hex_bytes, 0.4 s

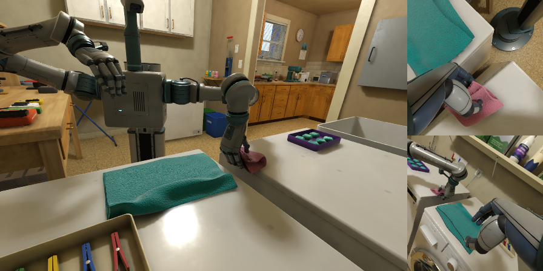R -243 81 532, 28 96 -6, 78 -27 -56, 36, tips 15 22 122, 21 73 123, 4 73 123, -13 74 120, -28 75 108. L 139 268 550, 61 72 34, 63 -70 34, 20, tips 11 -26 122, 22 -62 122, 4 -62 121, -13 -76 122, -27 -80 107. Camera 284, 2 35 94, 100 -5 0

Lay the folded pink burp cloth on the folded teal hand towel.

8018018008008007FF9BC800800800800800800800800800800800800800800800800801801800800800FFC8008008007EF8977BF8028977C48088477D87FA7F47FD
